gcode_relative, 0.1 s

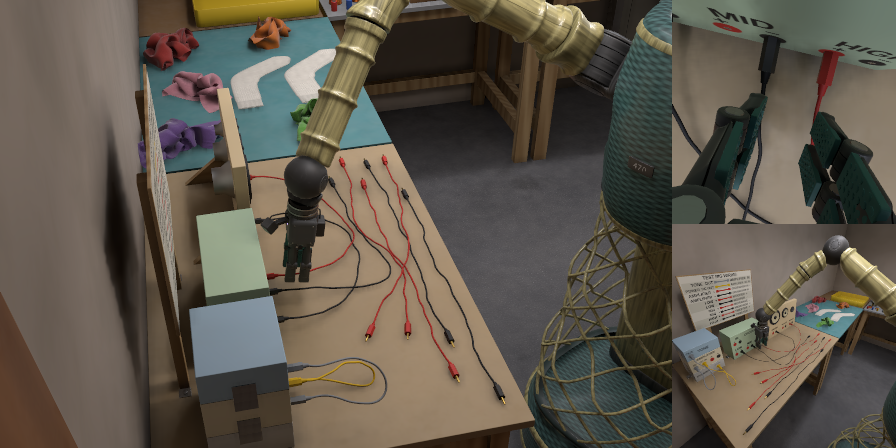R 830 -371 73, 12 -8 -99, -49 -87 1, 40. Base. Camera 1555 804 1193, -47 -66 -59, -80 60 -3

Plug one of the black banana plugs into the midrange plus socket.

G91 G1 X-22.5 Y-13.9 Z5.6 A1.6 B1.7 C-5.0 S39.9
